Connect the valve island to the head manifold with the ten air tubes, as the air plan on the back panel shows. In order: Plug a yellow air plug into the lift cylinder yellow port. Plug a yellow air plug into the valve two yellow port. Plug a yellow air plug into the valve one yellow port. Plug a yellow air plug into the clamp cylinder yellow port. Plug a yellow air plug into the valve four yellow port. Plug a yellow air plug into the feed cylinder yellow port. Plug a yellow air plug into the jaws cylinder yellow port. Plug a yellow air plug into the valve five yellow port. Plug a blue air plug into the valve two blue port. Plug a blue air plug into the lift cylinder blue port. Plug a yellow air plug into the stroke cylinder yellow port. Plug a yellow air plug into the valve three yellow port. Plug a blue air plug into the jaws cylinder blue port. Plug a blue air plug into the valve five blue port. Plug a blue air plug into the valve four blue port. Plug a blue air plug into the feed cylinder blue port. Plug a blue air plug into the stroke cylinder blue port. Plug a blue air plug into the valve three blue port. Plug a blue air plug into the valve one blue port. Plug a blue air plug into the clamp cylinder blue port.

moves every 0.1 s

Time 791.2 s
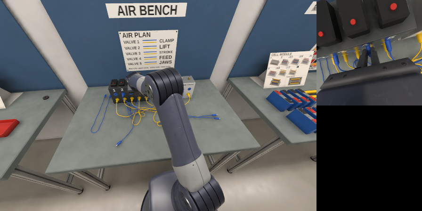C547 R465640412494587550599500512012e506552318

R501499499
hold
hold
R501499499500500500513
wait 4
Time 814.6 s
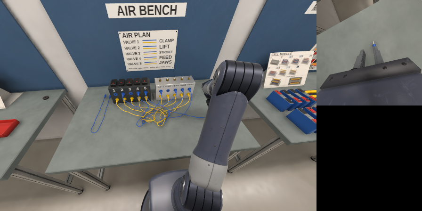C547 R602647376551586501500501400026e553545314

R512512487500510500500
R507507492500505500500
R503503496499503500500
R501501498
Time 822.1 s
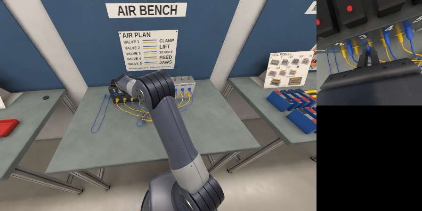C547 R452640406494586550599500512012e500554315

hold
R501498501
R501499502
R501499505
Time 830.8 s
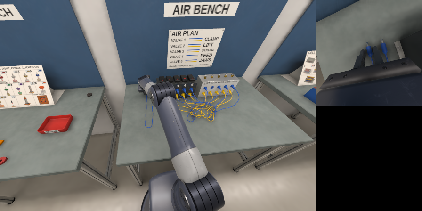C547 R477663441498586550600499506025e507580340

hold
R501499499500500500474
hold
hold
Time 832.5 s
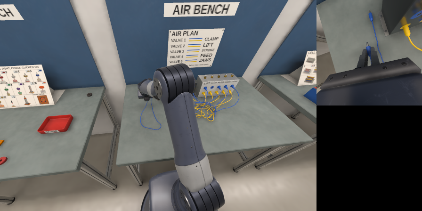C547 R483647404496586551600500508012e514546314

R537483464499499500500
R548480478499499501500
R554479495500499500500
R552480509500499500500
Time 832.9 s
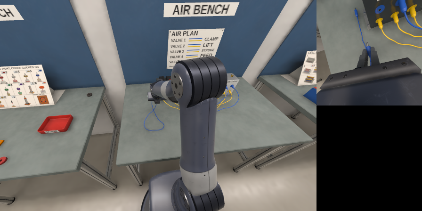C547 R501640394495586551599500510012e524537302

R538487523
R521494533500499500500
R508503532
R501508526
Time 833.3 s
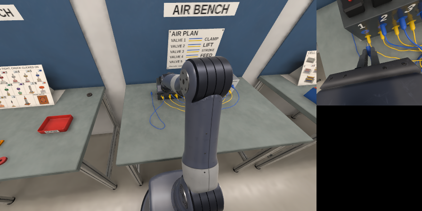C547 R512637406494587550599500511012e529540308

R498508519
R499506511
R500503506
R500501502
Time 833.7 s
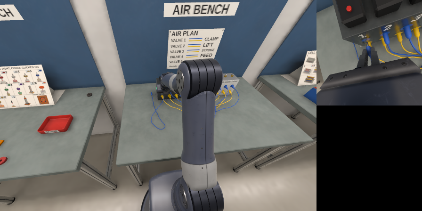C547 R512640412494586550599500511012e528543314

hold
hold
hold
R500499501
R500499503
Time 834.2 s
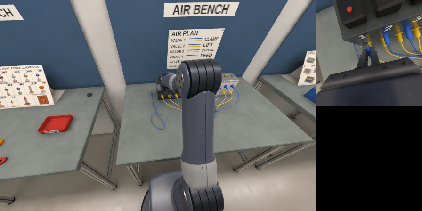C547 R511640412494586550599500511012e528544314

R500499505
R500499506
R500499507
R500499508
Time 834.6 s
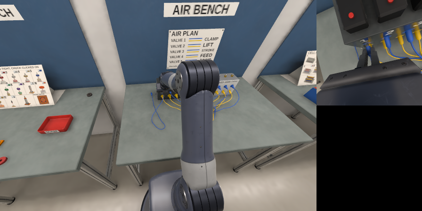C547 R511640415494587550599500511012e527545316

R500499509
R500499510
R500499510
R500499509
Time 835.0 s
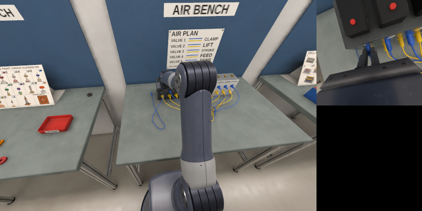C547 R511640417494587549599500511012e527546318

hold
R500499506
R500499503
R501499499
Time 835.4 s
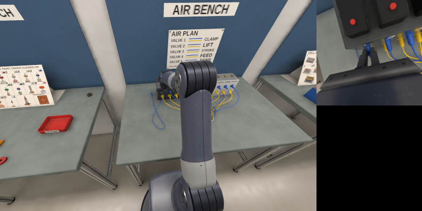C547 R511640417494587549599500511012e527546318

hold
R501498499
hold
hold
R501498499501500500514
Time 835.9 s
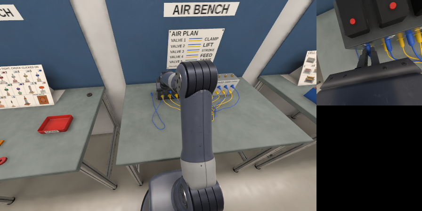C547 R511640417494586550599500511012e527546317

hold
hold
hold
R501496496500500500534
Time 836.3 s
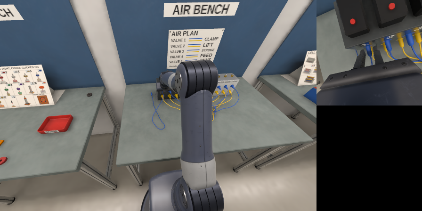C547 R511640416494586550599500511030e527546317

R501490492
R503482480500501500500
R505476465500502500500
R506477450500503500500
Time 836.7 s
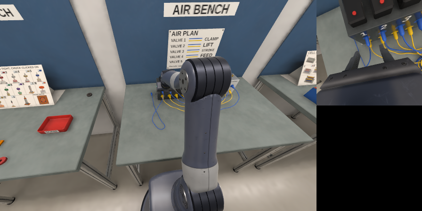C547 R512632406495586551600500509060e529540308

R506487440500504500500
R499497436500505500500
R485505440499505500500
R468512459499506500500
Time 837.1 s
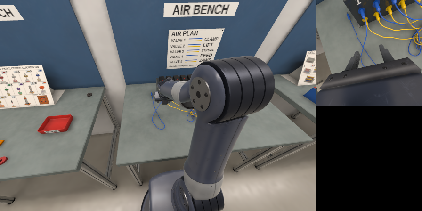C547 R509631380498586551600500502060e530531288

R453518487499507500500
R452522517499507500500
R464521541500506500500
R477518557500506500500
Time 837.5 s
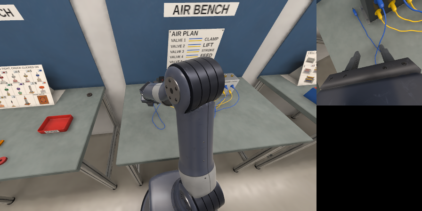C547 R491640390504586551600500492060e520536299

R486516564500506500500
R492515566500506500500
R494514565501506500500
R495513562501505500500
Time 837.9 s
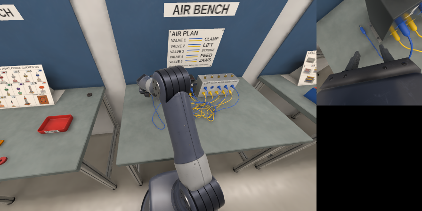C547 R487646418509586550599499483060e512552320

R495511556501504501500
R497508544501502501500
R498506533501501500500
R499504523501501500500
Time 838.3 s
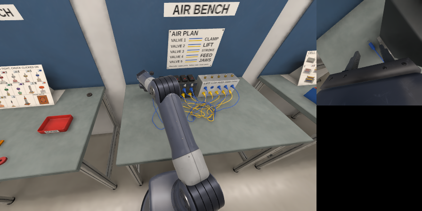C547 R485650436511586550598499479060e508568333

R500502515
R500500509
R500500504
R501500501
